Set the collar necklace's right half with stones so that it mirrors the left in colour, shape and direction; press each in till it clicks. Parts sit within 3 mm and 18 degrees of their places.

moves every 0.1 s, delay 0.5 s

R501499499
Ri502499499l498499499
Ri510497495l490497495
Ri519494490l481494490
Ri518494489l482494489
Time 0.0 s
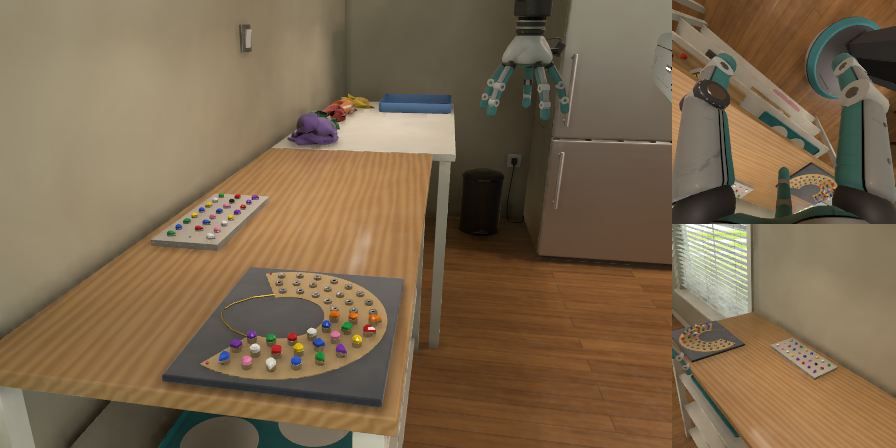C520 R604540554500600500460500408158t500410647i585472647m553573647r447573647l415472647e629399494

Ri517495487l483495487
Ri509497492
Ri509497492l491497492
hold
Ri504499496l496499496
Rl498499498 B503498501
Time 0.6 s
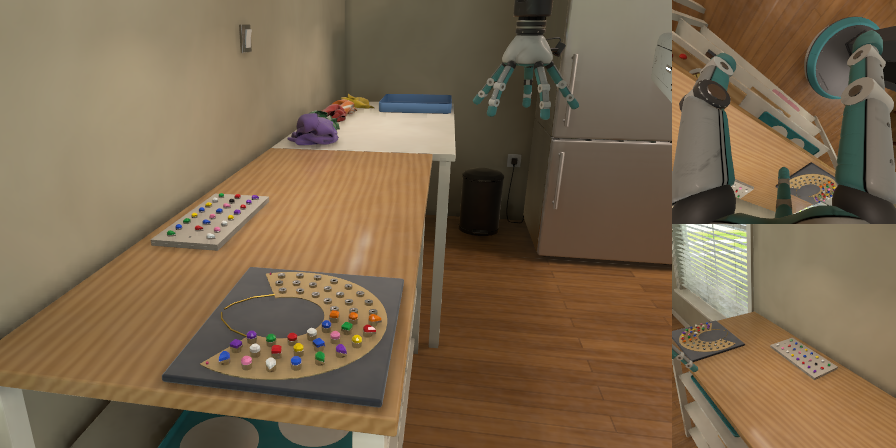C520 R604540554500600500460500408158t500410647i604466637m553573647r447573647l396466637e629399494

B509493505
B518487511
B528481516
B536476520
B543471524
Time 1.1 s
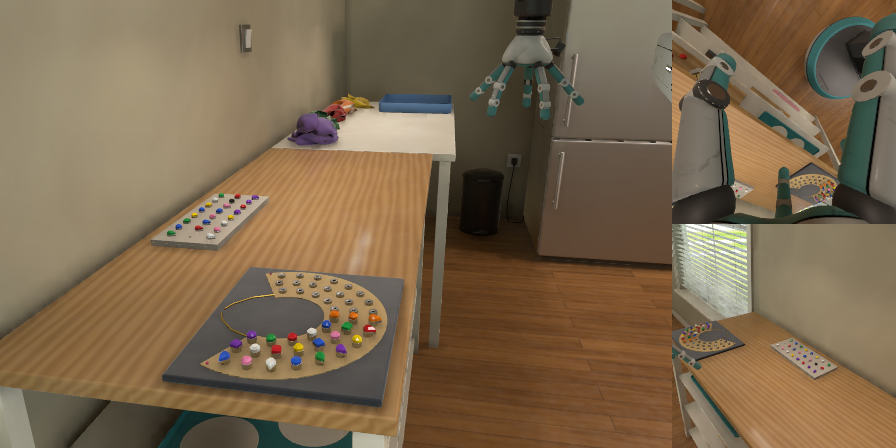C520 R604540554500600500460500408158t500410647i613464629m553573647r447573647l388464630e629399494

B547468527
B550467529
B550467529
B549467528
B547469526
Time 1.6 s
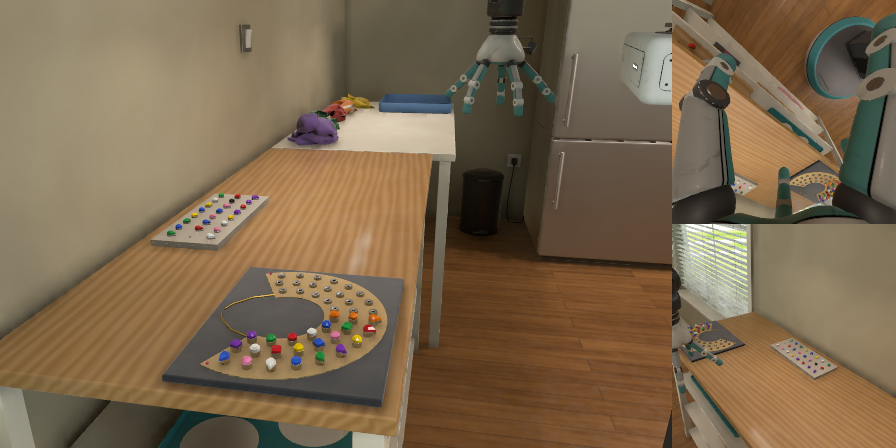C520 R586540566500600500466500406158t500410647i613463629m553573647r447573647l387463629e615399508

R501499499 B542472524
B535476520
B527481516
B518487511
B509494505
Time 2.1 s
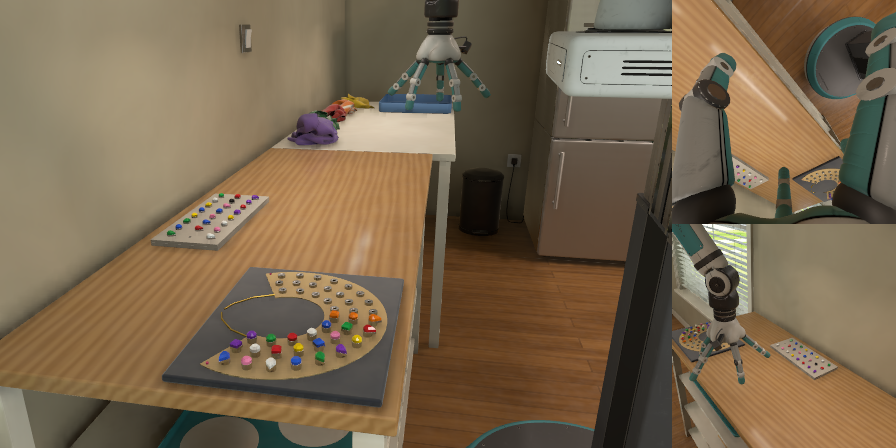C520 R556540585500600500476500403158t500410647i613463629m553573647r447573647l387463629e590399529

hold
hold
hold
hold
hold
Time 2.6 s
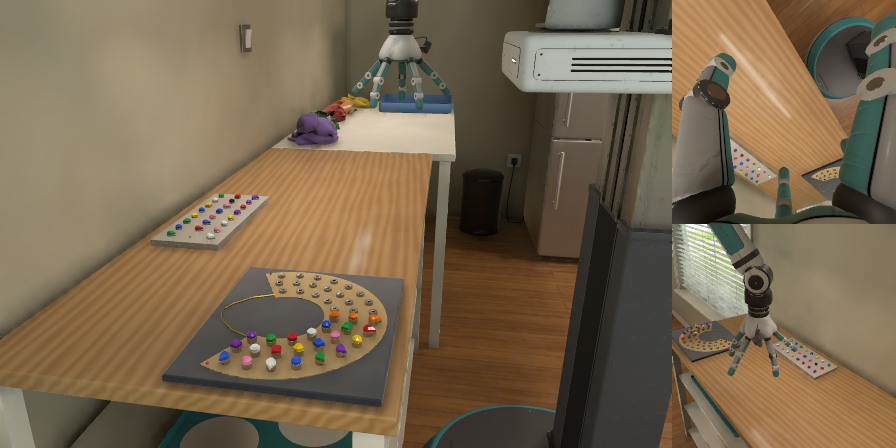C520 R540540592500600500481500402158t500410647i613463629m553573647r447573647l387463629e578399539

R501499500
hold
Re502503497
R501499499e504505495
Re505506493
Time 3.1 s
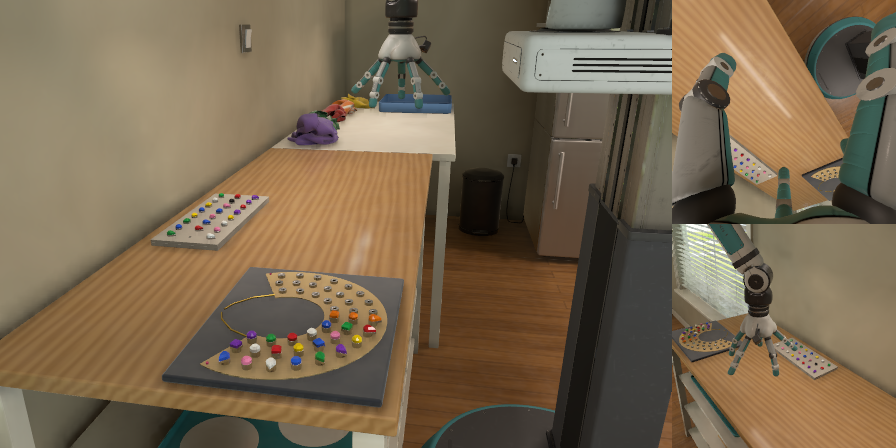C520 R540540592500600500481500402158t500410647i613463629m553573647r447573647l387463629e578399539

Re505506493
Re505508492
R501498500e506509491
Re507511490
Re507512490
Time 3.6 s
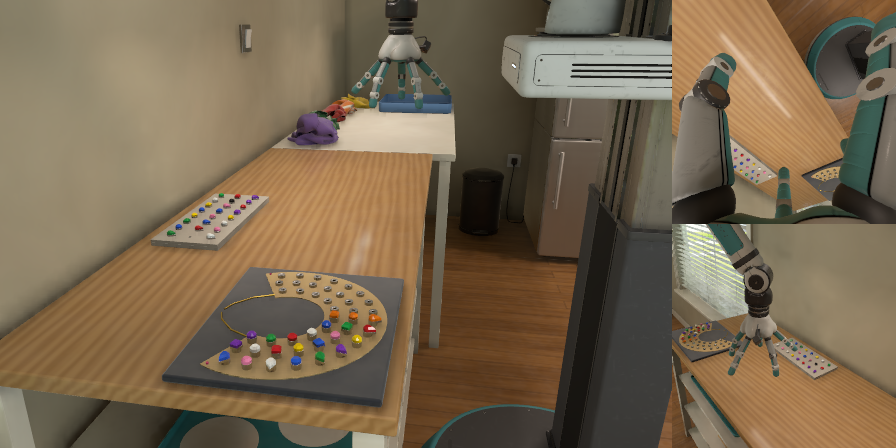C520 R540540592500600500481500402158t500410647i613463629m553573647r447573647l387463629e579400538

Re507513490
Re507514490
Re507515489
Re507516489
Re507516489
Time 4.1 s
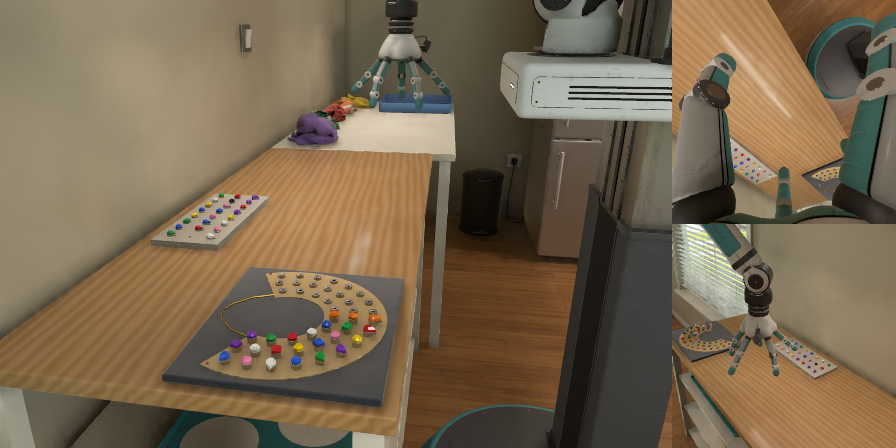C520 R541540592500600500481500402158t500410647i613463629m553573647r447573647l387463629e582405533

Re507516490
Re507516491
Re506516491
Re506517491
Re506518491
